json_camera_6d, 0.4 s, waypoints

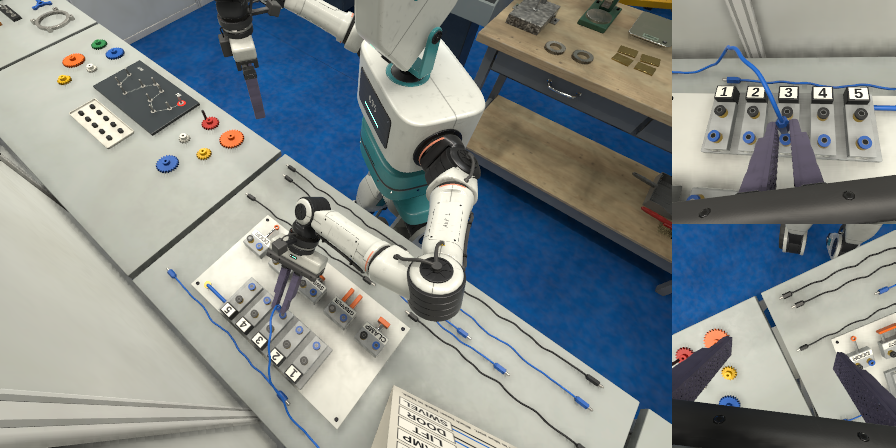R -209 -331 865, 0 49 87, 29 83 -47, 128. L -133 195 816, -33 86 40, -87 -44 24, 14. Base. Camera 1767, 0 -49 -87
{"right": {"position": [-0.209, -0.331, 0.865], "rotation": [0.956, -0.253, 0.147, 0.293, 0.833, -0.470], "gripper": 0.128}, "left": {"position": [-0.133, 0.195, 0.816], "rotation": [-0.380, 0.265, -0.886, -0.865, -0.440, 0.240], "gripper": 0.014}, "base": [0.000, 0.000, 0.000]}

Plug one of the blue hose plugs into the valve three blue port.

{"right": {"position": [-0.209, -0.331, 0.865], "rotation": [0.956, -0.253, 0.147, 0.293, 0.833, -0.470], "gripper": 0.128}, "left": {"position": [-0.132, 0.205, 0.834], "rotation": [-0.383, 0.263, -0.886, -0.865, -0.438, 0.244], "gripper": 0.000}, "base": [0.000, 0.000, 0.000]}
